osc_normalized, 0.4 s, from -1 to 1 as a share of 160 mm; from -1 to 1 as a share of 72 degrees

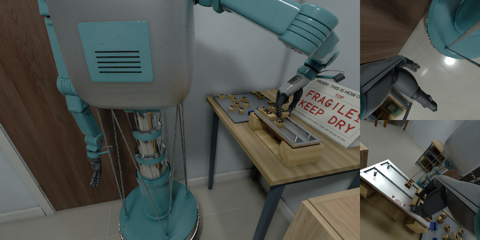R 11 -542 911, 0 0 -100, -27 96 0, 13, tips 15 27 124, 15 64 125, 7 45 63. L -74 279 542, -82 -3 -57, -54 -29 79, 96, tips 15 12 123, 21 -106 124, 4 -106 125. Base. Camera -648 -204 1268, 85 8 -52, 8 -100 -3

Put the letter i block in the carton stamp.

[0.004, -0.001, -0.050, 0.000, 0.000, 0.003, 1.00, 0.000, 0.000, 0.000, 0.000, 0.000, 0.000, 0.000, 0.000, 0.000, 0.000, 0.000, 0.000, 0.000, 0.000, 0.000, -1.00, 0.000, 0.000, 0.000, 0.000, 0.000, 0.000, 0.000, 0.000, 0.000, 0.000, 0.000, 0.000]
